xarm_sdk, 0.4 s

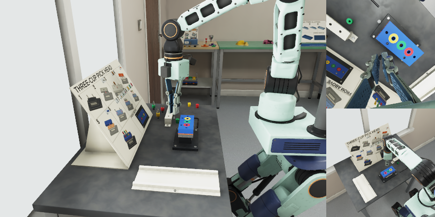R 428 81 970, 0 0 -100, -79 62 0, 9. Camera 389 923 1314, 9 -92 -38, -100 -8 -2
arm.set_servo_cartesian([428.2, 80.9, 970.0, -179.8, 0.2, -128.2])
arm.set_gripper_position(54)

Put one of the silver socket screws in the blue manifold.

arm.set_servo_cartesian([414.0, 102.8, 991.2, -179.8, 0.1, -88.7])
arm.set_gripper_position(0)
